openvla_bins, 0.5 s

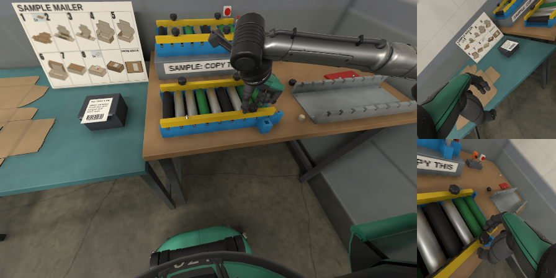R 131 -99 446, -3 59 81, 79 -48 38, 46, tips 15 18 124, 23 78 125, 6 78 125, -10 40 62, -21 39 55. L -591 77 148, -3 57 82, -2 82 -57, 46, tips 15 -16 124, 24 -78 126, 7 -77 125, -10 -40 66, -22 -39 59. Base. Head -10 45. Camera 1245, 3 -58 -81

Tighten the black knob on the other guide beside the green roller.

128 127 128 130 94 81 117 128 128 128 128 128 128 128 128 128 128 129 130 128 128 130 128 128 128 128 128 128 122 128 128 128 128 128 128 128 128 128 128 128 128 128 128 128 128 128 128 128 128
